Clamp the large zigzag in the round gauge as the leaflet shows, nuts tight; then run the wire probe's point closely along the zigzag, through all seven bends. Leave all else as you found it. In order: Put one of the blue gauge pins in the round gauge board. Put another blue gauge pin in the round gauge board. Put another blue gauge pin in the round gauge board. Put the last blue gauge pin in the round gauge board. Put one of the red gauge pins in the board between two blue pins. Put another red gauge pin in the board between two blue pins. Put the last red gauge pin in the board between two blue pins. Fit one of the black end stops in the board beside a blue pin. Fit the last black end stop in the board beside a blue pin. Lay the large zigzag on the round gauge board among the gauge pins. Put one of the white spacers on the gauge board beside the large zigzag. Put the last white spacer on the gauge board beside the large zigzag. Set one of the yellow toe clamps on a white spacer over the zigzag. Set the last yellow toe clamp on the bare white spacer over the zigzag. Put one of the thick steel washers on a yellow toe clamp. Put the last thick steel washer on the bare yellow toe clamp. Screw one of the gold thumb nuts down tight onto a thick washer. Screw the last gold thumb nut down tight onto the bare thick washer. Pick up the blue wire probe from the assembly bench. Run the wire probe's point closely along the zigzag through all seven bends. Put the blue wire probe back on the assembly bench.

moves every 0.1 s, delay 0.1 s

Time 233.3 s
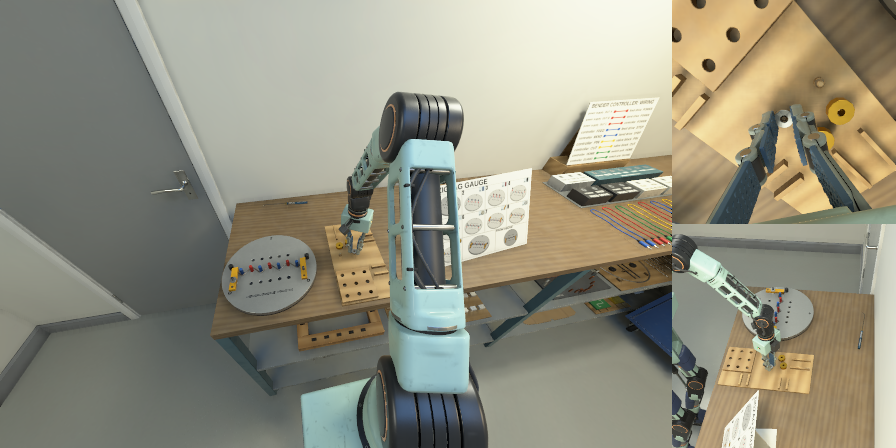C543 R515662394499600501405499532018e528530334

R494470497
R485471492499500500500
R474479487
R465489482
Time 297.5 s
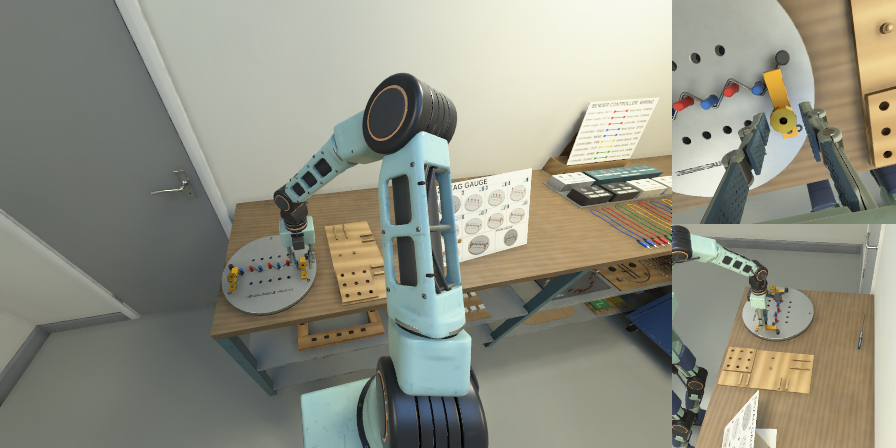C543 R470653370499600501596501529039e523525330

R500501500500459500500
R500500500500472500476
R499500499500485500500
R500500500500494500500
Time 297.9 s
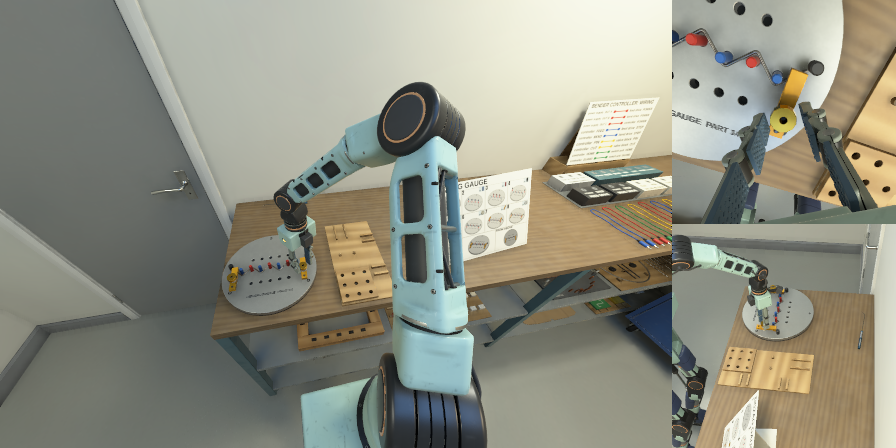C543 R470653370499600501566500575036e529529333

R500500500e504503502
Re503503502
hold
R500500500
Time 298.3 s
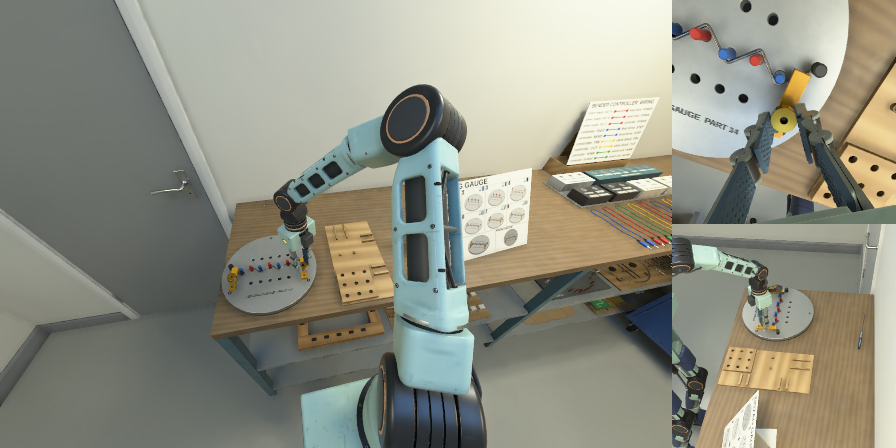C543 R470653370499600501564500577027e530530334

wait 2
R500500500500511500500
R500500500500524500500
R500500500500538500500
R501500500500549500500
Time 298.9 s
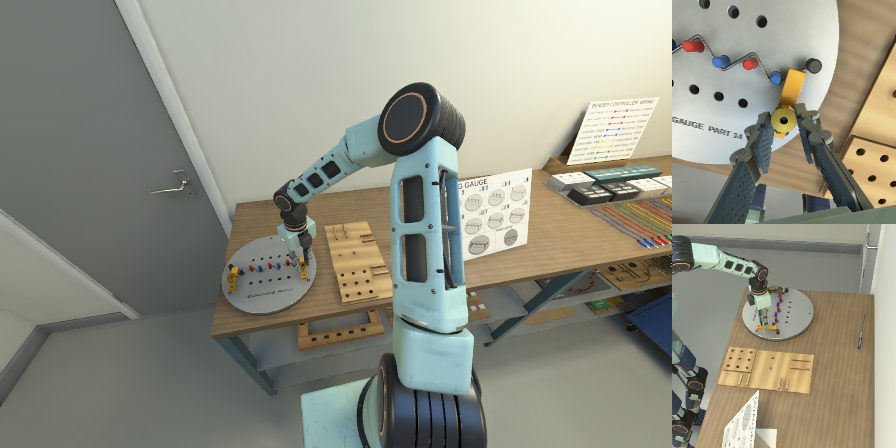C543 R470653370499600501576500565027e529529333

R501500500500554500500
R501499501500555500500
R501499501500555500500
R501499501500554500500
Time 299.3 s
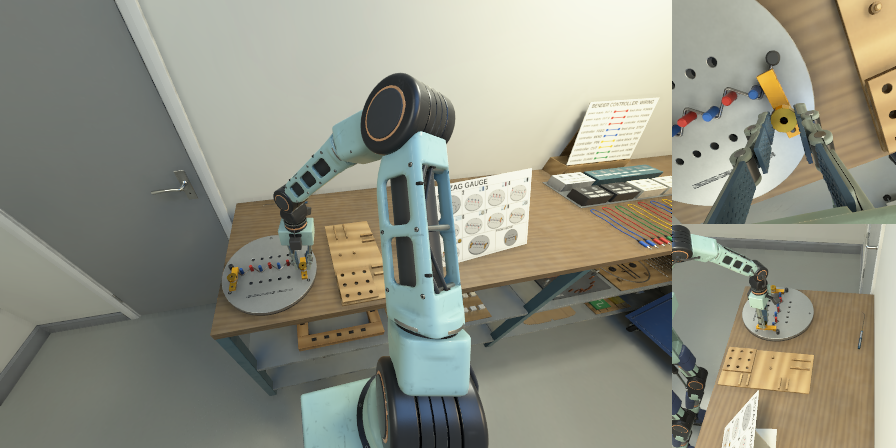C543 R470654370499600501600501491027e522525329

R501499501500555500500
R501499501501555500500
R501498501501555500500
R502498501501554500500
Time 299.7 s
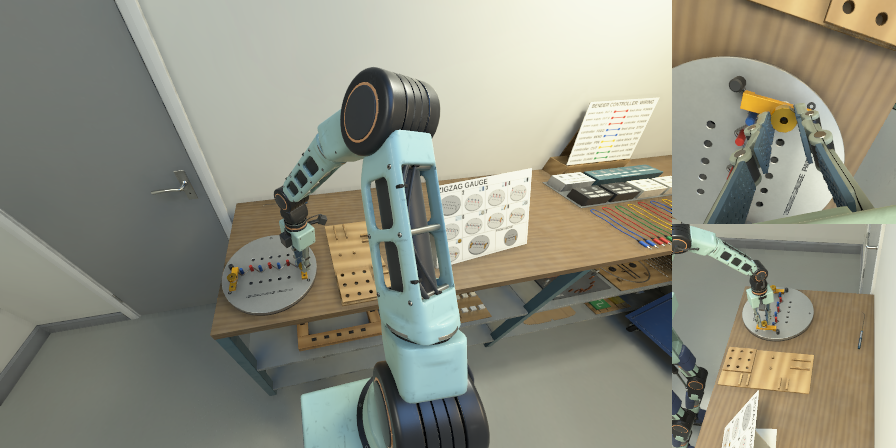C543 R470654369499600500552501415027e513522324

R502498501501554500500
R502498501500554500500
R502498501500555500500
R502498501501555500500
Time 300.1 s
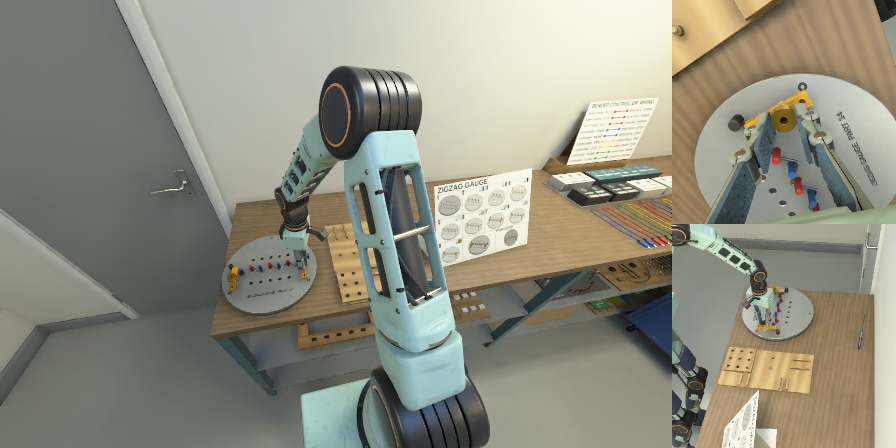C543 R470654369499600500483500401027e508521321

R502497502500554499500
R502497502500554500500
R502497502501555500500
R502497502501554500500
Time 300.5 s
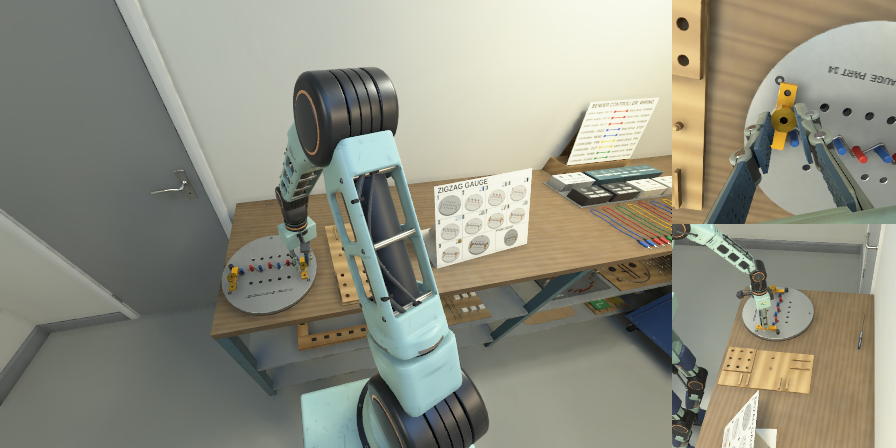C543 R470654369499600500415499447027e501520317

R502497502501554500500
R501496502501554500500
R501496502501555500500
R501496502501554500500
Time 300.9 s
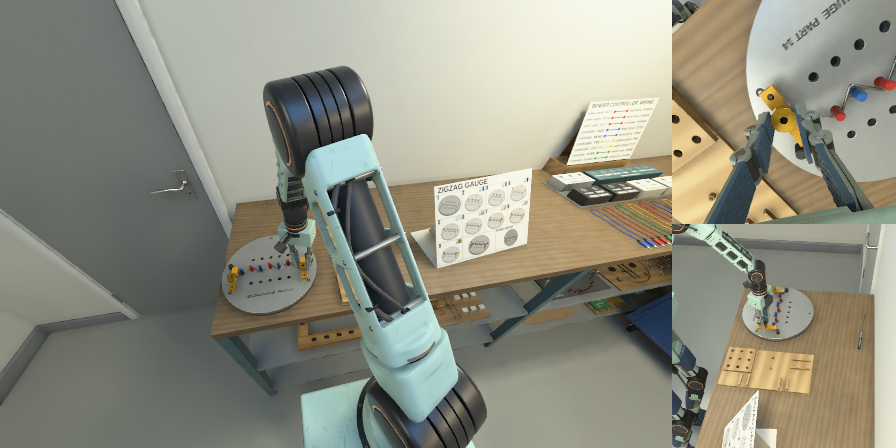C543 R470654369499600500404499527027e494520313

R501496502501554500500
R501495503501554500500
R501495503501554500500
R501495503501554500500
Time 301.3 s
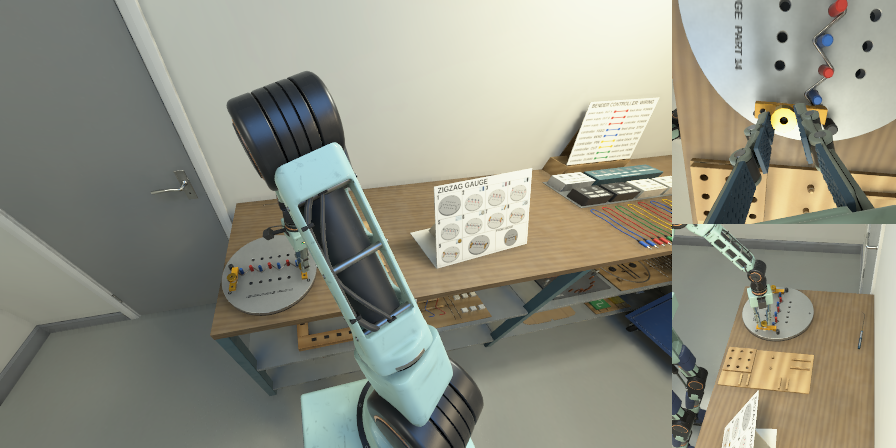C543 R470655369499600500455500589027e487522310

R501495503501554500500
R501494503501555501500
R501494503501555501500
R501494504501554500500
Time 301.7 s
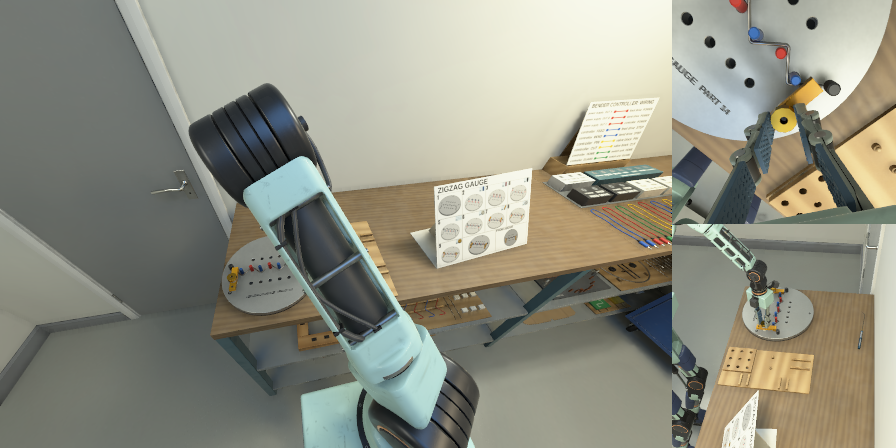C543 R470655369499600500536501593027e480524306

R501494504501555500500
R501494504501552500500
R501493504502541500500
R501493504502529500512
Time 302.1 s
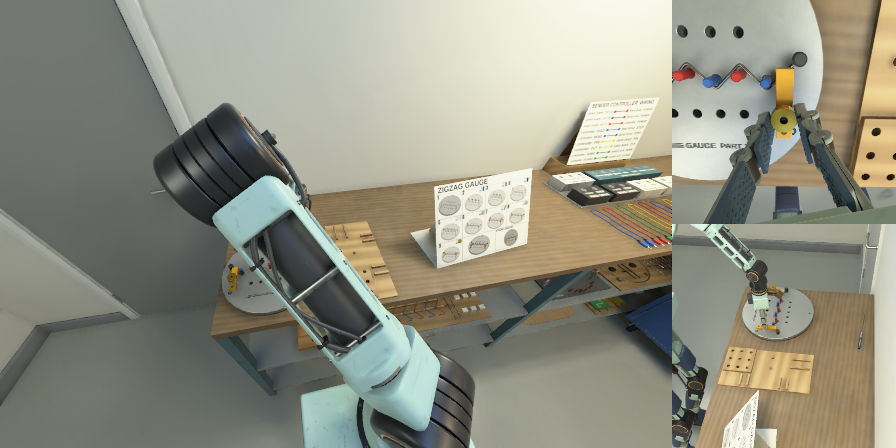C543 R470655368499600499593501538027e473528302

R501493504501516500500e491504493
R501496501500506500500e491505494
Re494504497
R500501500500500499500
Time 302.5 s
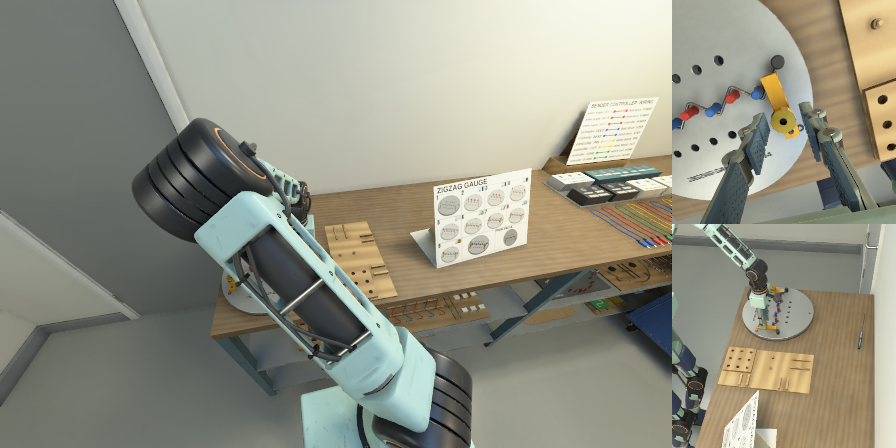C543 R470653370499600501599501510039e469530300

hold
hold
R500501499500489500500
R500501499500476500500
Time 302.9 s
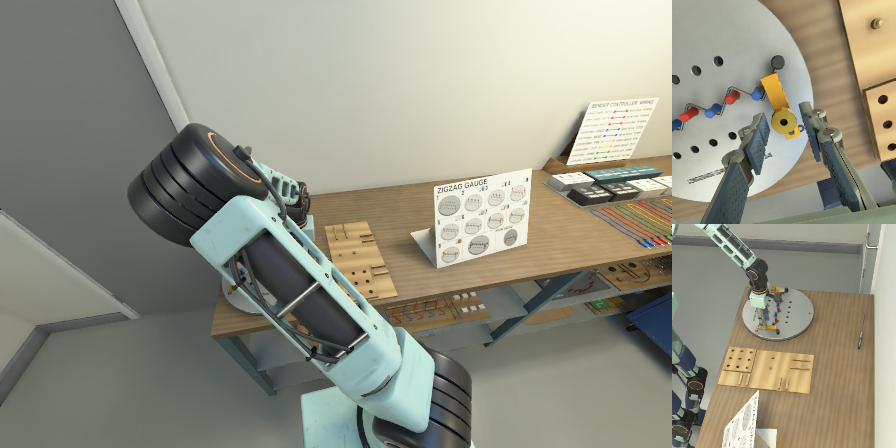C543 R470653370499600501600501510039e468530299

R500500500500462499500
R500500500500451499500
R500500500500446500500
R501500500500446500500
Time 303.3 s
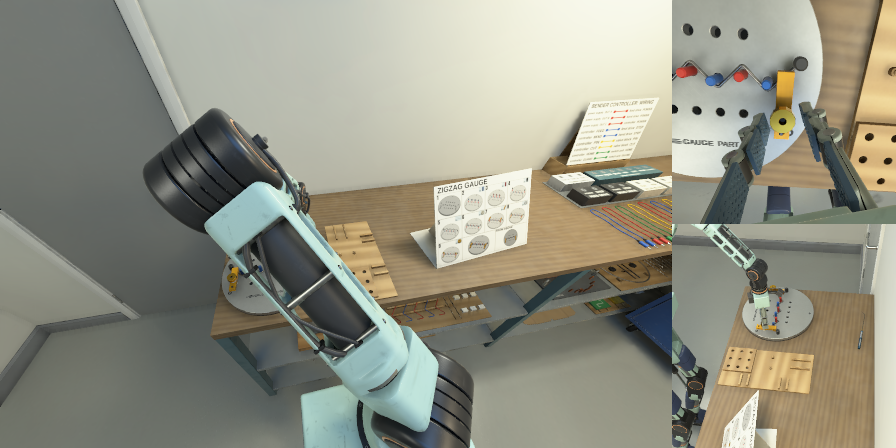C543 R470654370500600501580500560039e473527302

R501500500500447499500
R500500499500446499500
R499500500500446500500
R500500500499446499500
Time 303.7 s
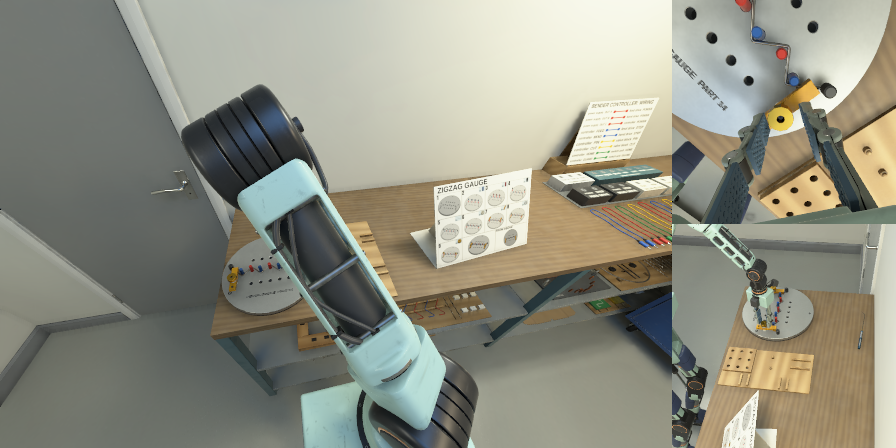C543 R470654370499600501509499600039e481523306

R500500500500445499500
R500500500500446500500
R501500499499446500500
R500500500500445500500
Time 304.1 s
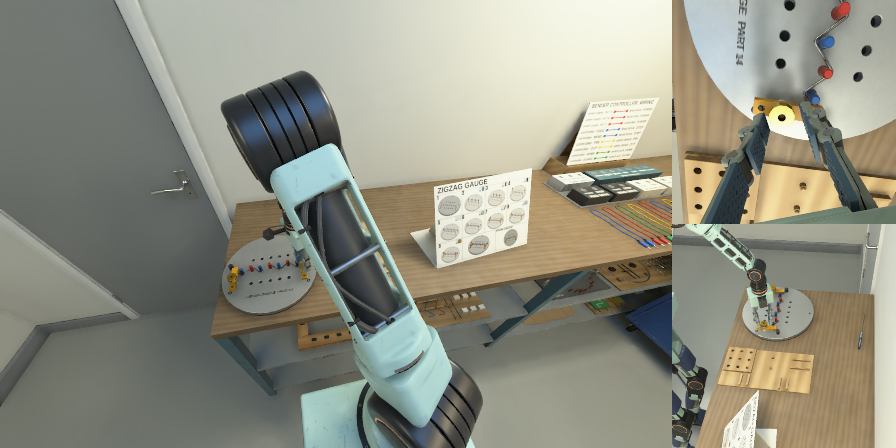C543 R470654370499600501433499574039e488521310

R500501500500446500500
R500501499500446499500
R500500500500446499500
R500500500499446499500
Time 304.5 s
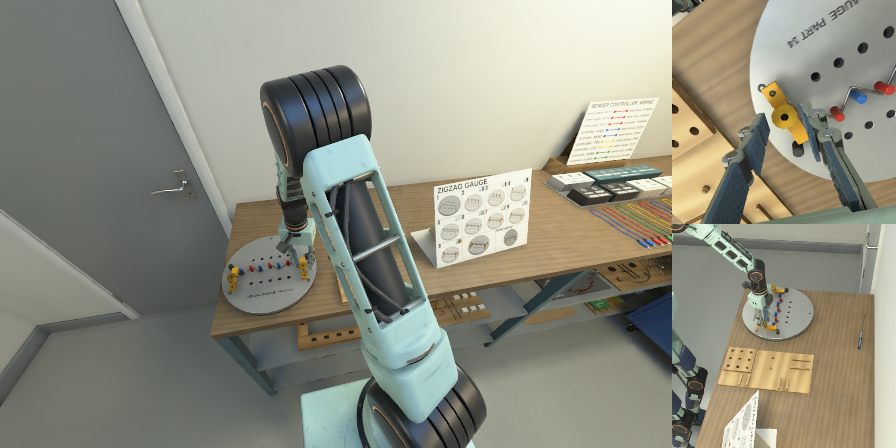C543 R470654370499600501400499499039e495520314

R500500500499446500500
R500501500500446500500
R500500499500446500500
R500500499500446500500
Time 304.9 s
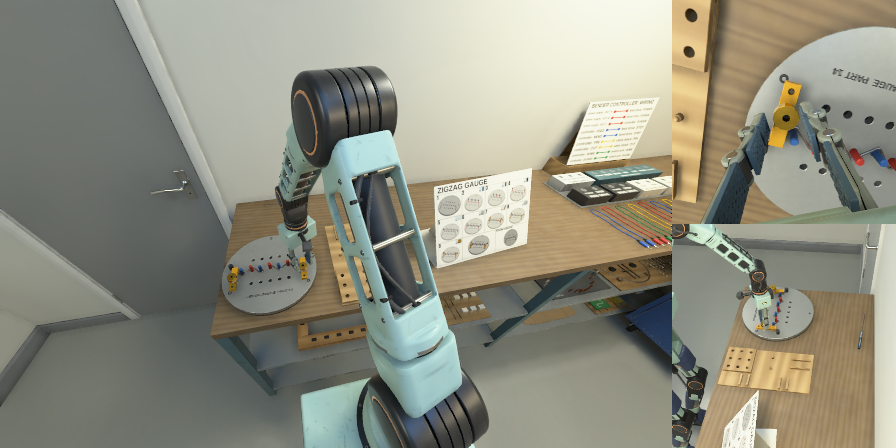C543 R470654370499600501433500426039e502520318

R500501500500446500500
R500501500500446499500
R500500500500445499500
R500500499499445500500
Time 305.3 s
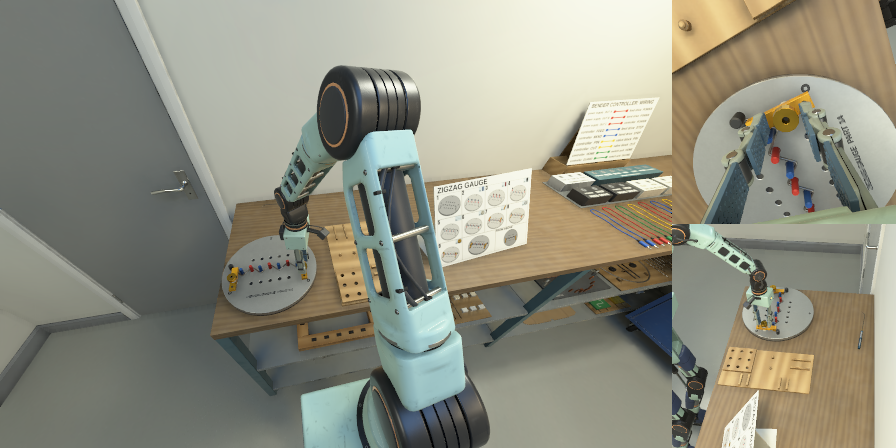C543 R470654370499600501510501400039e509521321

R500500500499447500500
R500501500500447500500
R500501499500446500500e513504507
R500500499500445500500
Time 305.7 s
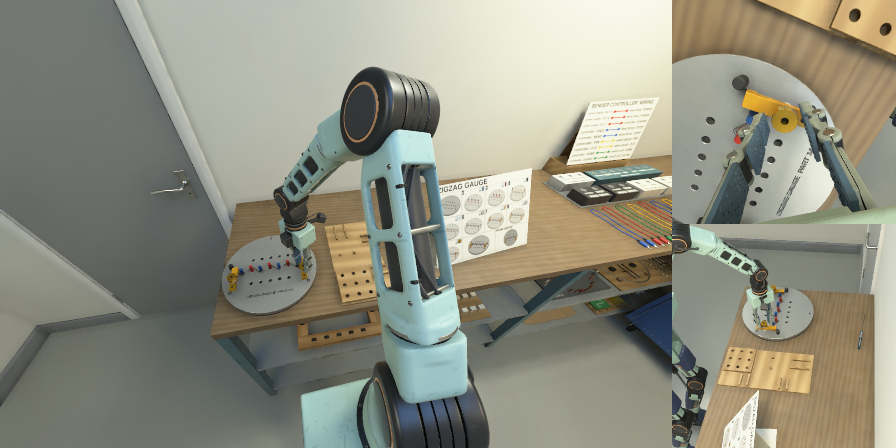C543 R470654370499600501580501440039e516523326

R500500500500445500500
R500501500500446500500
R500501500500446500500
R500500499499448500500
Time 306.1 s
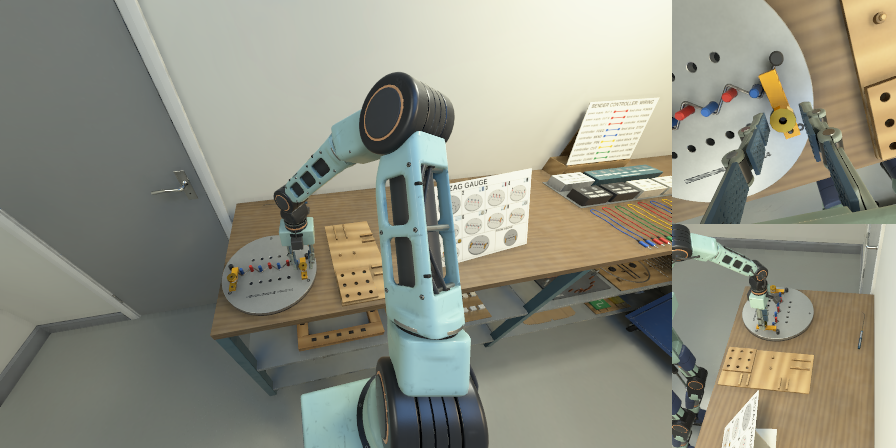C543 R470654370499600501598501520039e523525329

R500500500499460500500
R500501500500472500476
R499500499500485500500
R500500499500494500500e506504503
